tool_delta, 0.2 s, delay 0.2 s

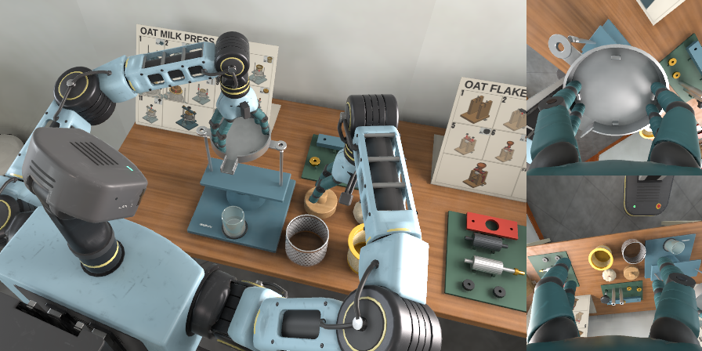R 149 728 488, 0 100 0, -92 0 38, 112, tips 19 -66 131, 19 66 131, -19 66 131, -19 -66 131. L -68 803 727, 0 100 0, 88 0 48, 94, tips 18 57 132, 19 -53 135, -19 -53 134, -19 57 134. Base. Camera 1083, -1 80 60, 100 2 0

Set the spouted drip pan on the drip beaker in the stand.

R500500500500500500500 L505504501503497500518t502526489i500471488m500471488r500524490 B500500500
